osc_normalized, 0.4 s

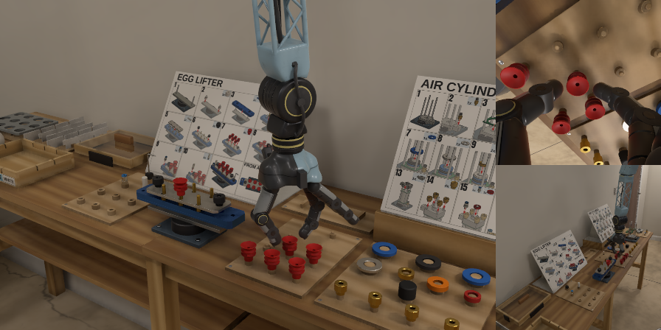R 609 -256 849, 3 -3 -100, 80 -59 4, 39, tips 0 -32 176, 30 125 157, 0 30 178, -30 125 157. Base. Camera -279 -722 1381, 79 50 -36, 53 -85 -1

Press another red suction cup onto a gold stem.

[0.002, -0.005, -0.096, 0.000, 0.000, 0.000, 0.49, 0.000, 0.000, 0.000, 0.000, 0.000, 0.000, 0.000, 0.000, 0.000, 0.000, 0.000, 0.000, 0.000, 0.000, 0.000]
